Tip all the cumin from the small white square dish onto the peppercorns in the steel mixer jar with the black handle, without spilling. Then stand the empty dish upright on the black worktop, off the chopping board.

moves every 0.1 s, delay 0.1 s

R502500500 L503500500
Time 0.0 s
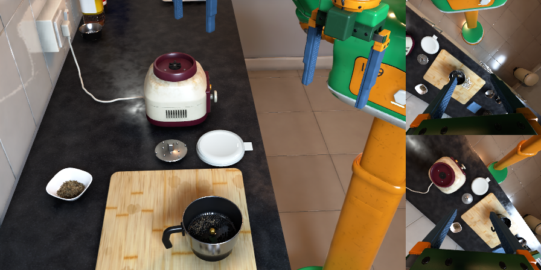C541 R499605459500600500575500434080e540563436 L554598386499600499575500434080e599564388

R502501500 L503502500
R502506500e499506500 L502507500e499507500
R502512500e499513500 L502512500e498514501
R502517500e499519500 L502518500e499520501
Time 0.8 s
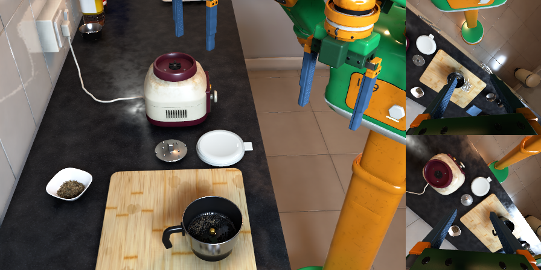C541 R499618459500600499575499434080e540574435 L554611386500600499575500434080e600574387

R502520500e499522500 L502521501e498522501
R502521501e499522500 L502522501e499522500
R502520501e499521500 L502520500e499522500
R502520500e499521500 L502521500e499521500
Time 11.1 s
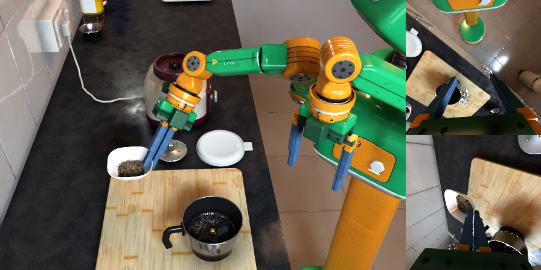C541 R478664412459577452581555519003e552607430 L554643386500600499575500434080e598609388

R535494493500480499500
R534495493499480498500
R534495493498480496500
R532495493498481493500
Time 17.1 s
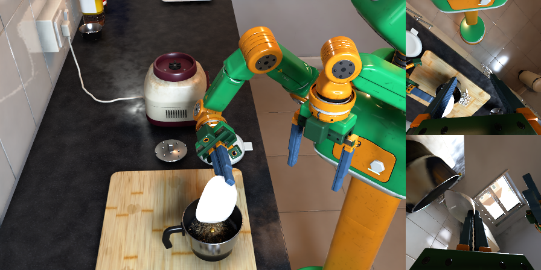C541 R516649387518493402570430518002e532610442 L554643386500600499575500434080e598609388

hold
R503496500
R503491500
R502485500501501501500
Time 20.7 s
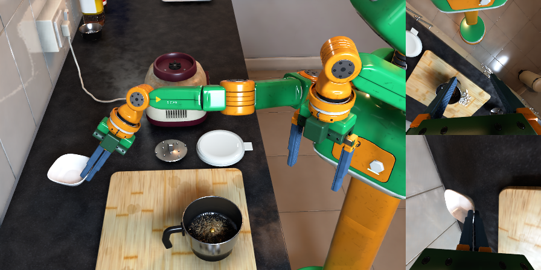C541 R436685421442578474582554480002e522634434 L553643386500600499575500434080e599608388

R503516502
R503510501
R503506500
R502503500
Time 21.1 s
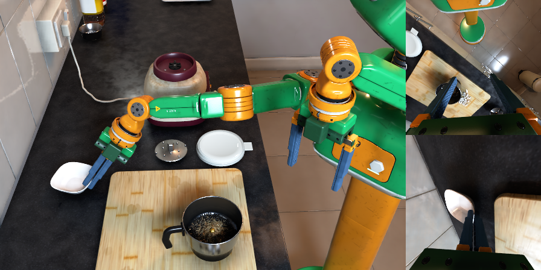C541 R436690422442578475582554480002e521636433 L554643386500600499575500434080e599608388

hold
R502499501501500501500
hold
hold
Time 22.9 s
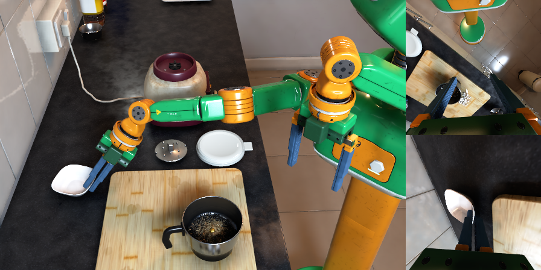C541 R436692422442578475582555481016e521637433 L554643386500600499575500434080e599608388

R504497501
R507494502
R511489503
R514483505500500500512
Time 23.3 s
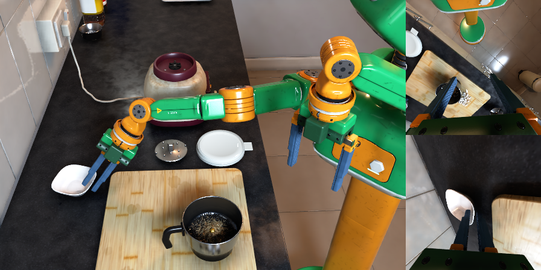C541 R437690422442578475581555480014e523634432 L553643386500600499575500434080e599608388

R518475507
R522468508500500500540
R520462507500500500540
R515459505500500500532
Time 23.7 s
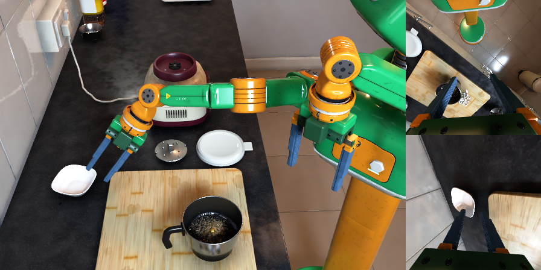C541 R444679425441577475581555480059e530625429 L554643386500600499575500434080e598608388

R510461503
R506467502
R503476501
R502484501
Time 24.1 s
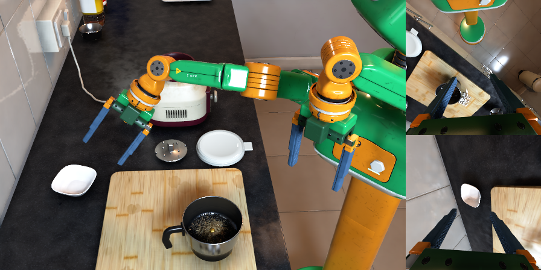C541 R448664427442577475581555480080e532619430 L554643386500600499575500434080e598609388

R502492501
R502496500
hold
hold
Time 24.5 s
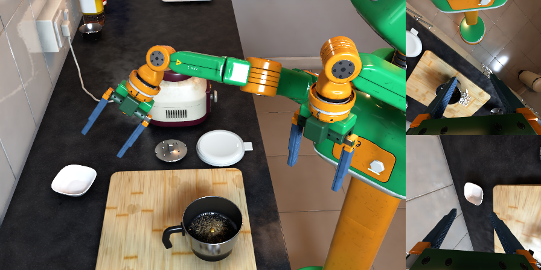C541 R448661427442577475581555480080e533619431 L554643386500600499575500434080e598608388

R502500500
hold
hold
hold
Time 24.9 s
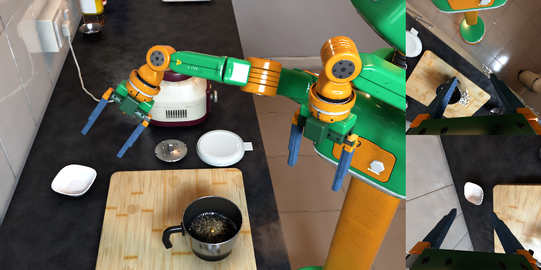C541 R448661427442577475581555480080e533619431 L554643386500600499575500434080e598608388

hold
hold
hold
hold
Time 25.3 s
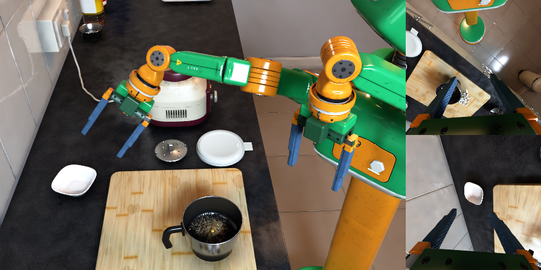C541 R448661427442577475581555480080e533619431 L554643386500600499575500434080e598608388

done
